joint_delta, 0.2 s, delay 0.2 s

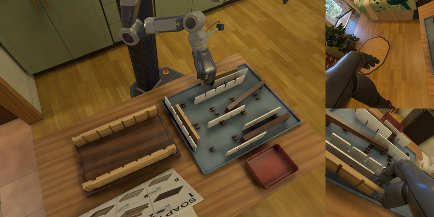R joints -4 -4 -8 114 -26 -82 42, 415 -212 54, 0 0 -100, 83 -55 0, 7, tips 15 36 124, 23 58 125, 6 58 125, -10 43 56, -22 41 51. L joints -12 41 -4 110 -8 -115 10, 493 114 266, 0 0 -100, -100 0 0, 96, tips 15 12 123, 21 -106 124, 4 -106 125, -13 -107 122, -28 -104 102. Torso joints 670. Base. Camera 603 -761 759, -32 40 -86, 83 55 -5

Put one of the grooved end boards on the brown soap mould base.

R540453551538554547409493t502518493i499491497m500489495r500501500l500500500 B500500500
